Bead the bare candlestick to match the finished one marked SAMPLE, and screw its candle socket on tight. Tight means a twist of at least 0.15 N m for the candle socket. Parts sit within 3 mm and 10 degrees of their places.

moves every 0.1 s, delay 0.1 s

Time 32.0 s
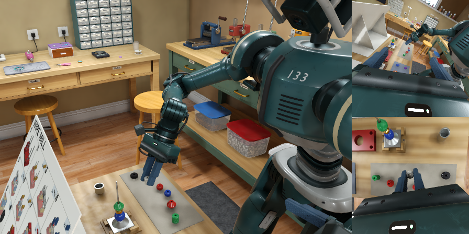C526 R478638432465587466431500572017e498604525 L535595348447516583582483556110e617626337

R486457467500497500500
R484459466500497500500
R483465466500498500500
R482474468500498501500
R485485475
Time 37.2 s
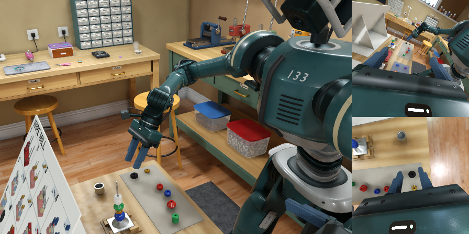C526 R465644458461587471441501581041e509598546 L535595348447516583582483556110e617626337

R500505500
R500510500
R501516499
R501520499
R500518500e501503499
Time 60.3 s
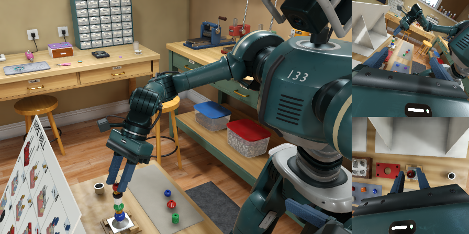C526 R464622406467587464427500569032e488595498 L535595348447516583582483556110e617626337

R505471514501499500500
R502477514504493500500
R498488513508485500500
R493495515512479500500
R489498517514475500500
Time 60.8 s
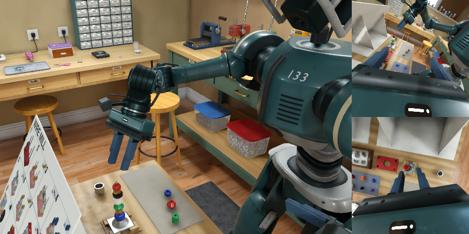C526 R464613413472590467418495556032e487589501 L535595348447516583582483556110e617626337

R488501519515473500500
R486504520515472500504
R485506520514472499500
R484509521513471498500
R483514523512470497500
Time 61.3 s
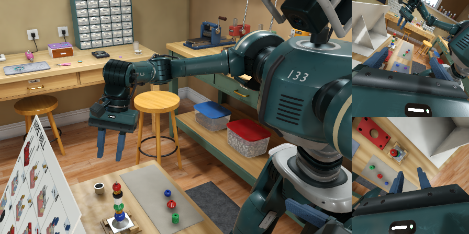C526 R455615424487598483401487500036e485581502 L535595348447516583581483556110e617626337

R482519525511470496507
R483522523510472496500
R485523520509474496500
R488523515507480497500
R490525513505486498500
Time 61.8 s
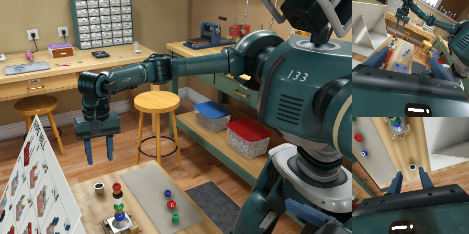C526 R447627436499600498412498452043e485582501 L535595348447516583581483556110e617626337

R491531511503492499500
R493534509501498500505
R495527506
R497517504
R499508501499500500497
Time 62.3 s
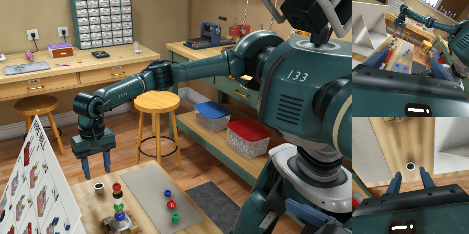C526 R443641440500600500416500446048e486587501 L535595348447516583581483556110e617626337

hold
R500500500500500500500
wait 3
R500504500
R500510500
R499517500
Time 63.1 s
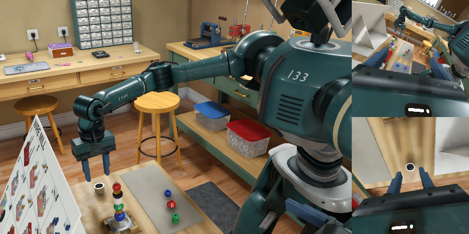C526 R443643440500600500416500446045e487588501 L535595348447516583582483556110e617626337

R499520500
R500519501
R500516501
R500512500
R500509500
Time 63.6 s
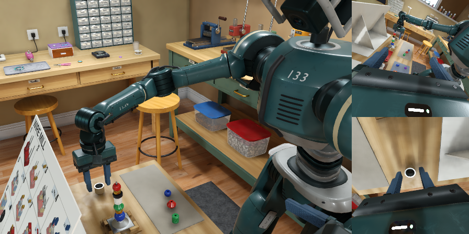C526 R443652440500600500416500446045e488592500 L535595348447516583582483556110e617626337

R500505500
hold
hold
R500499500500500500471
hold
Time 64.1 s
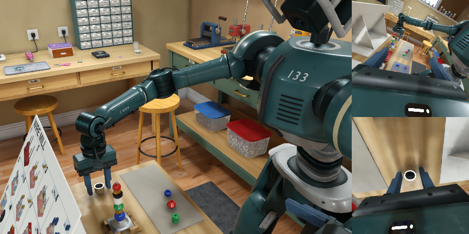C526 R443654440500600500416500446043e488593500 L535595348447516583582483556110e617626337

R500500500
hold
hold
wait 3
R500494500
R500485500
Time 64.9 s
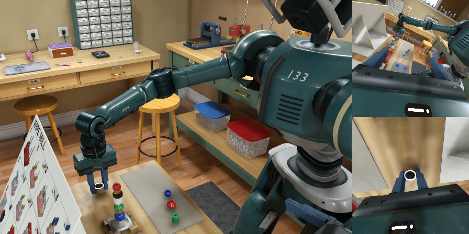C526 R443654440500600500416500446027e488592500 L535595348447516583582483556110e617626337

R500470499
R501460499500499500500
R502458497500492500500
R503462495500484500500
R503465494500475500500
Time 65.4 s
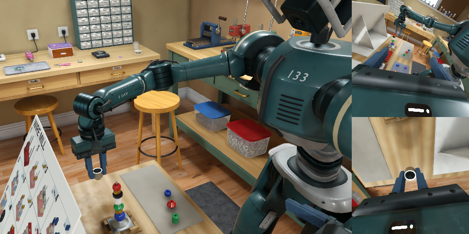C526 R443638440500600500419500442027e486585501 L535595348447516583582483556110e617626337

R504466493500468500500
R505465491500464500500
R506466489500462500500
R508469486500462500500
R511474483500462500500
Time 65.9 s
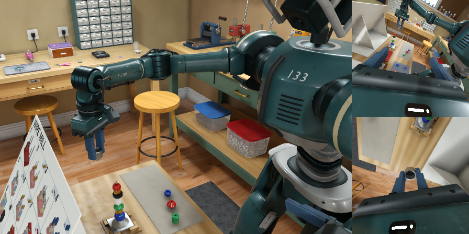C526 R446618435500600500473500404027e485574498 L535595348447516583582483556110e617626337

R514480477500462500500
R517486472500461500500
R520492467501462500500
R521497466500464500500
R519498468500467500500
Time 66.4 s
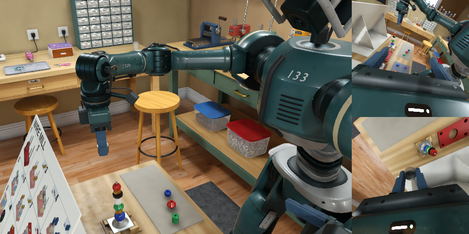C526 R455609420500600500542500409027e485570486 L535595348447516583582483556110e617626337

R516498473500472500500
R513499478500478500500
R510500483499483500500
R507500489499488500500
R504500493500493500500
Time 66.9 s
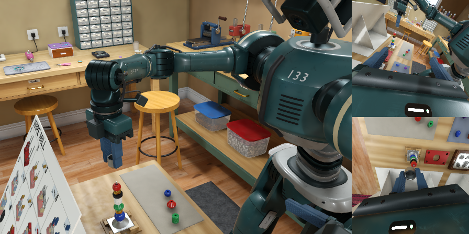C526 R463609408500600500576500435027e487569478 L535595347447516583582483556110e617626337

R502500497500497500500
hold
hold
hold
R500505500500498500500
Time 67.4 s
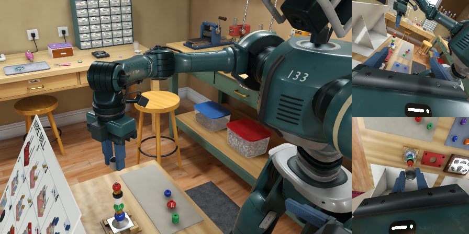C526 R464609406500600500580500440027e487568477 L535595348447516583582483556110e617626337

R499511500500496500500
R499516500500494500500
R500518500500494500500
R500514500500496500500
R500508500
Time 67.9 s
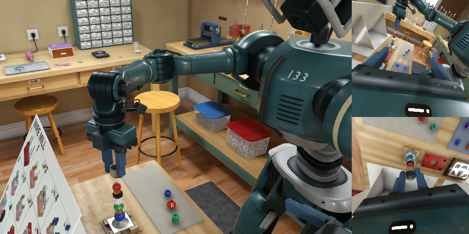C526 R464616406500600500585500447027e487572477 L535595348447516583581483556110e617626337

R500506500
R500505500
hold
hold
R500502501500503500500
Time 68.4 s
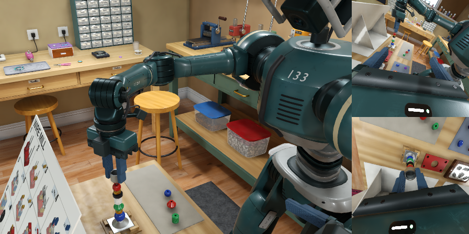C526 R464618406500600499585500448027e487573477 L535595348447516583582483556110e617626337

R500502501501520500500
R500501501501538500500
R500501501500545499500
R500500500500547500500
R501500500500547500500
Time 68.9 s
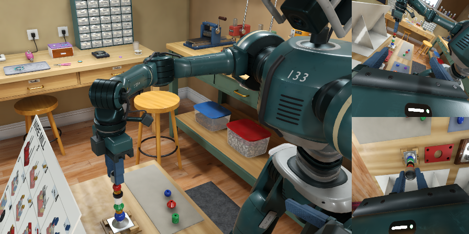C526 R464618406500600500545500411027e487574477 L535595348447516583581483556110e617626337

R501501500500547500500
R500501500500547499500
R500501500500547499500
R501501500500547500500
R501502499500547500500
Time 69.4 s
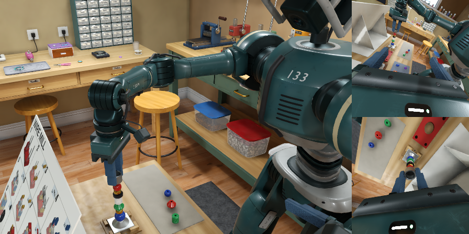C526 R463619407500600500467500406027e487574477 L535595348447516583582483556110e617626337

R500502499500547500500
R500502499500548500500
R500501499499547500500
R500501499499547500500
R500501499500547500500
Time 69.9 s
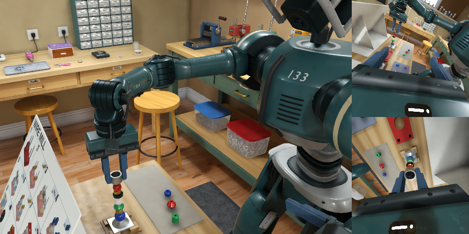C526 R464619407500600500406500466027e487575477 L535595348447516583582484556110e617626337

R500501499500547500500
R500501499500548500500
R500502499499547500500
R499501499500547501500
R499501499500547500500
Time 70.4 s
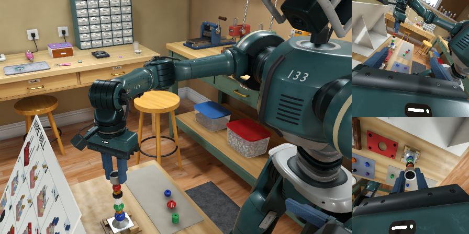C526 R464619407501600500414500551027e487576477 L535595348447516583582484556110e617626337

R499501499500547500500
R500501500500547501500
R500501500500547501500
R499501500500548500500
R499501500500547500500
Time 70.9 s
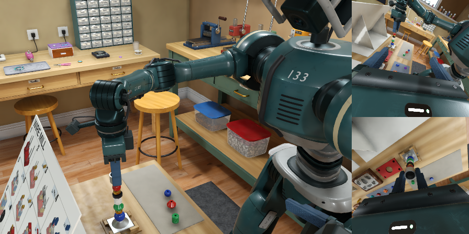C526 R464619406500600500495500600027e488578476 L535595348447516583582484556110e617626337

R499501500500547500500
R499501501500547500500
R499501501500547500500
R499501501500548500500
R499501501500547500500
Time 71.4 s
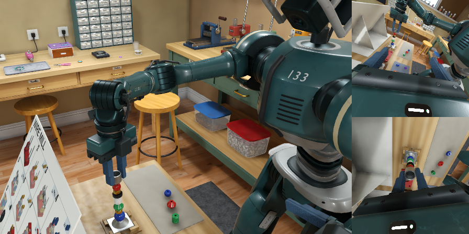C526 R464619406500600499568500573027e488579476 L535595348447516583582484556110e617626337

R500501500501547500500
R500501500501545500500
R500501501500531500500
R500501501500513500500
hold
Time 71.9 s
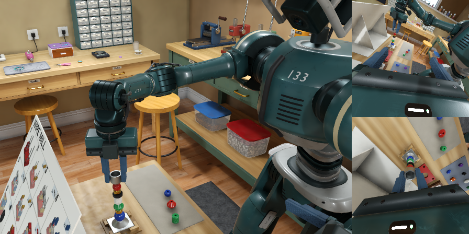C526 R464619406500600499600500502027e488581476 L535595347447516583582483556110e617626337

hold
R500501501500477500515
R500501501500454500510
R500501500500445500500
R500500499500445500500
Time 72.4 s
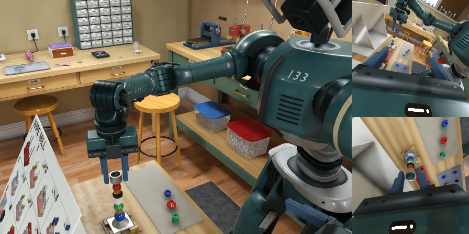C526 R464619406500600500594500533037e488580476 L535595348447516583582483556110e617626337

R500500500500446500500
R500499501500446500500
R500500500500446500500
R500500499500445500500
R500500499500446500500
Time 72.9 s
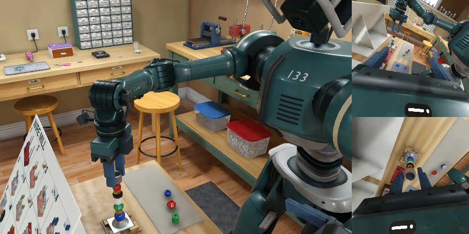C526 R464620406500600500510500599037e487577476 L535595348447516583582483556110e617626337

R500499500500446500500
R500500500499445500500
R500500500499445500500
R500500500500445500500
R500500500500446500500
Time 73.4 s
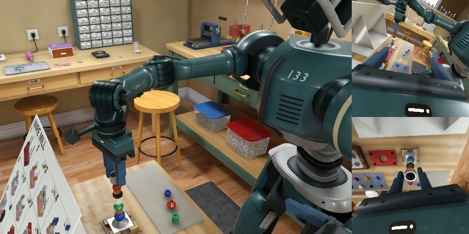C526 R464619406500600500420500560037e487575477 L535595348447516583582483556110e617626337

R500500500500446500500
R500500500500445500500
R500500500500445500500e500501499
R500500500499446500500
R500500500499446500500
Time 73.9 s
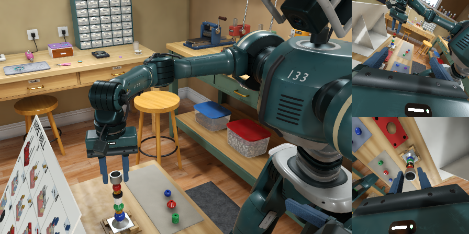C526 R464619406500600500407500463037e487575477 L535595348447516583582483556110e617626336

R500500500500446500500
R500500500500446500500
R500500500500446500500
R500500500500446500500
R500500500500445500500
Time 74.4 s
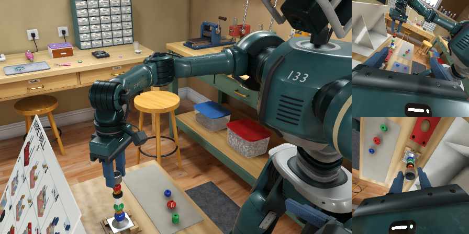C526 R464619406500600500473500404037e487573477 L535595348447516583582483556110e617626336

R500500500500445500500
R500500500500445500500
R500500500500446500500
R500500500500451500479
R500500500500472500500
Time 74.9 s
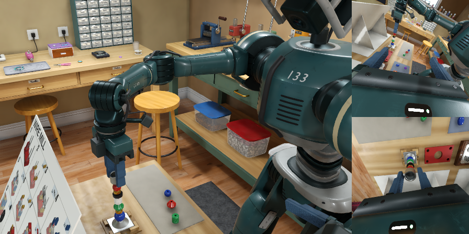C526 R464619406500600500575500434037e487572477 L535595348447516583582483556110e617626336

R500500500500497500500
R500500500500524500500
R500500500500544500500
R500500500500553500500
R500500500500555500500
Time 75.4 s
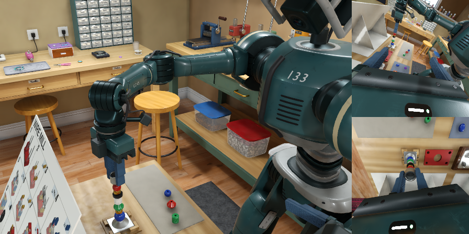C526 R464619406500600500561500421027e487572477 L535595348447516583582483556110e617626336

R500500500500555500500
R500500500500554500500e500504499
R500500500500554500500
R500500500500555500500
R500500500500554500500
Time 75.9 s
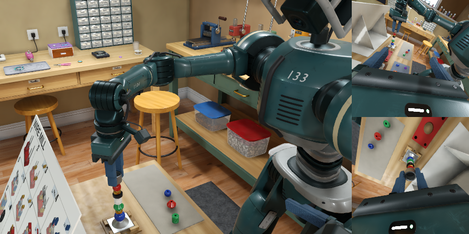C526 R464619406500600500464500407027e487573477 L535595348447516583582483556110e617626336

R500500500500554500500
R500500500500554500500
R500500500500555500500
R500500500500554500500
R500500500500554499500
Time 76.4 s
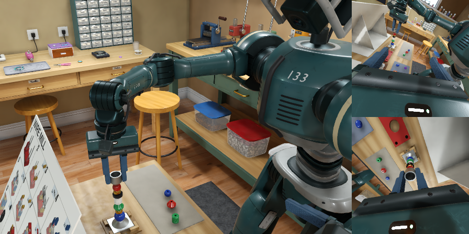C526 R464619406500600500402500481027e487574477 L535595348447516583582483556110e617626336

R500500500500554499500e501507498
R500500500500554500500
R501500500500554500500
R500500500500554499500
R500500500500555499500
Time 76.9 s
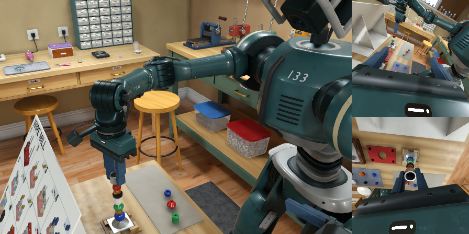C526 R464619406500600500440500580027e487577477 L535595348447516583582483556110e617626336

R500500500500555500500
R501500500500554500500
R500500500500554500500
R500500500500554500500
R500500500500555500500
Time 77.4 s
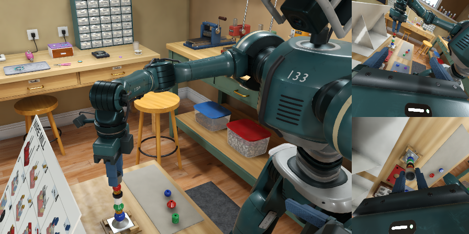C526 R464620406500600500527500596027e487578476 L535595348447516583581483556110e617626336

R500500500499554500500
R500500500499554500500
R500500500500554500500
R500500500500550500500
R500500500499531500500
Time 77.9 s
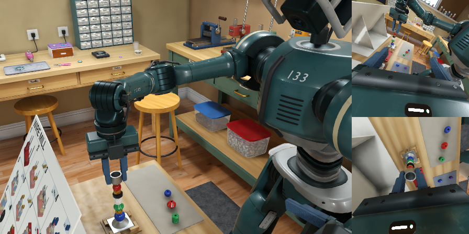C526 R464620406500600500598500518027e488580476 L535595348447516583582483556110e617626336

R500500500499512500500
hold
R500500500500500500500
hold
R500500500500496500514
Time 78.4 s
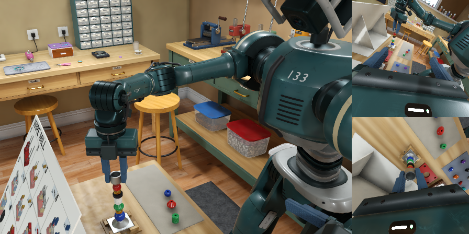C526 R464620406500600500600500498027e488580476 L535595348447516583582483556110e617626336

R500500500500477500510e501503500
R500500500499456500500
R500500500500447500500
R499500500500446501500
R500500499500445500500
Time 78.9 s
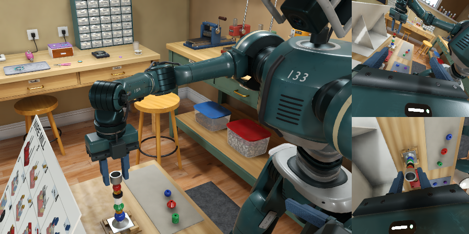C526 R464620406500600500575500567037e488580476 L535595348447516583582483556110e617626337

R500500500500445500500
R500500500500445500500
R500500500500445500500
R500500500500445500500
R500500500500445500500
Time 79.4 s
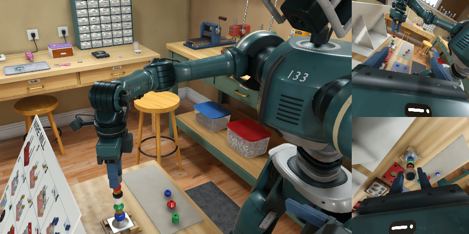C526 R464620406500600500491500600037e487578476 L535595348447516583582483556110e617626337

R500499500499445500500
R500500500499445500500
R500500500500445500500
R500500500500445500500
R500500500500445500500
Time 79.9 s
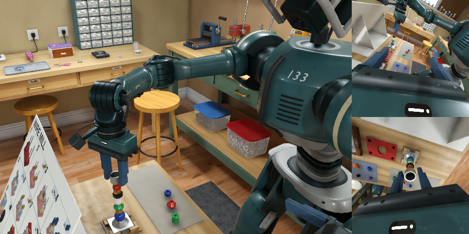C526 R464620406500600500406500534037e487575477 L535595348447516583582483556110e617626337

R500500500500445500500
R500499500500446500500
R500500500500446500500
R500500500500445500500
R500500500500445500500
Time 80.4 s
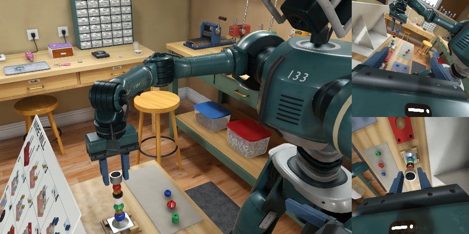C526 R464620406500600500422500437037e487573477 L535595348447516583582483556110e617626337

R500500500500446500500
R500500500500445500500
R500500500500445500500
R500500500500445500500
R500500500500445500500
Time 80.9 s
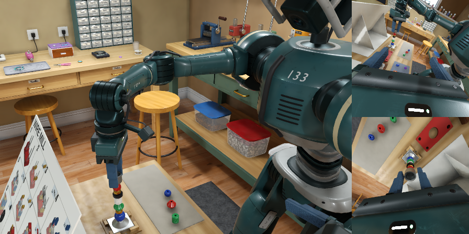C526 R464620406500600500514500401037e487572477 L535595348447516583582483556110e617626337

R500500500500446500500
R500500500500446500500
R500500500500449500479
R500500500500471500500
R500500500500498500500
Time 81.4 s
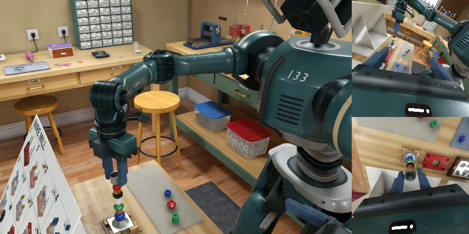C526 R464620406500600500585500447027e487571478 L535595348447516583582483556110e617626337

R500500500500525500500e500504498
R500500500500545500500
R500500500500553500500
R500500500500554500500
R500500500500554500500
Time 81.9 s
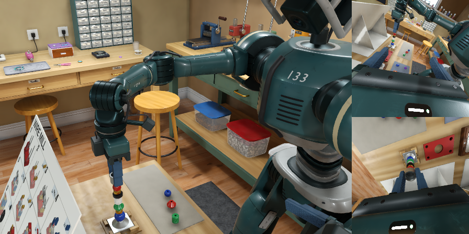C526 R464620406500600500525500403027e487573478 L535595348447516583581483556110e617626336

R500500500500554499500
R500500500500554499500
R500500500500554500500
R500500500500555500500
R500500500500554500500
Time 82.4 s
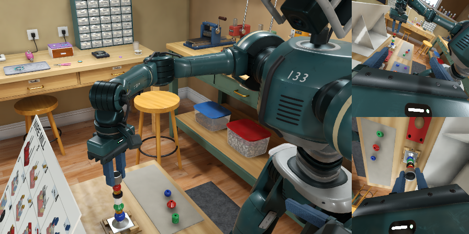C526 R464620407500600500431500428027e487573477 L535595348447516583582483556110e617626336

R500500500500554500500
R500500500500555500500e501506501
R500500500500554500500
R500500500500554500500
R500500500499554500500
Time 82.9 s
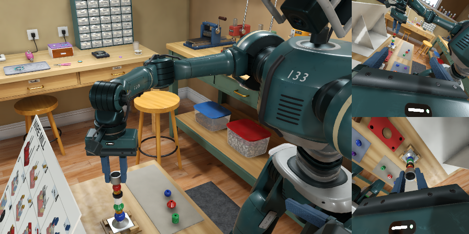C526 R464620407500600500402500521027e487575477 L535595348447516583582483556110e617626337

R500500500500555500500
R500500499500554500500
R500500499500554500500
R500500500500554500500
R500500500500554500500
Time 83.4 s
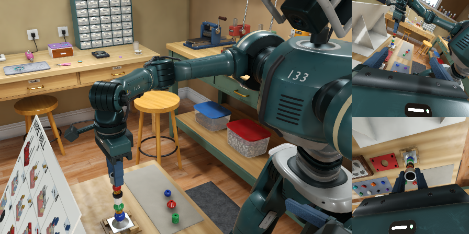C526 R464620406500600500467500594027e487577477 L535595348447516583582483556110e617626337

R500500500500555500500
R500500500500555500500
R500500500500554500500
R500500500500554500500e501507498
R500500500500554500500
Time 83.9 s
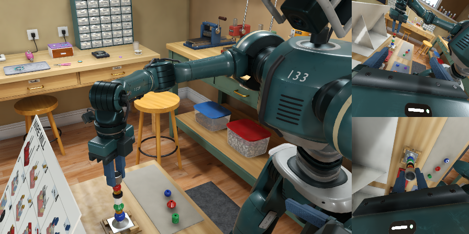C526 R464620406500600500555500584027e487578476 L535595348447516583582483556110e617626337

R500500500500554500500
R500500500500554500500
R500500500500551500500
R500500500500532500500
R500500500500511500500
